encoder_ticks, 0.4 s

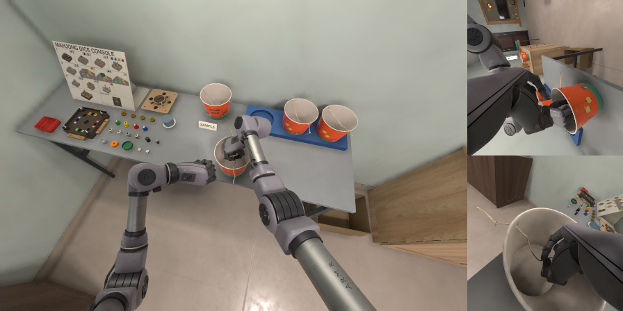R joints 50 -18 39 21 -86 -72, 589 -2 870, -11 -7 -99, 6 100 -8, 0, tips 13 42 108, 21 48 110, 5 45 62, -12 43 56, -28 40 51. L joints 10 12 104 -115 82 51, 493 94 1009, 76 -34 -56, 46 88 10, 4, tips 16 -33 108, 22 -60 109, 5 -43 74, -11 -40 66, -27 -38 60. Torso joints 501. Base. Head 0 62. Camera 224 0 1596, 47 0 -88, 0 -100 0
2613,1849,2490,2291,1072,1226,0,13,42,108,21,48,110,5,45,62,-12,43,56,-28,40,51,2161,2182,3235,734,2984,2625,4,16,-33,108,22,-60,109,5,-43,74,-11,-40,66,-27,-38,60,501,0,0,2048,2049,2754

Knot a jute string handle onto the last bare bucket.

2635,1852,2389,2292,1150,1198,0,17,51,103,20,39,104,5,45,63,-12,43,56,-27,40,51,2235,2173,3257,628,3015,3077,4,15,-32,108,22,-60,110,5,-43,74,-12,-40,66,-27,-38,60,501,0,0,2048,2049,2754
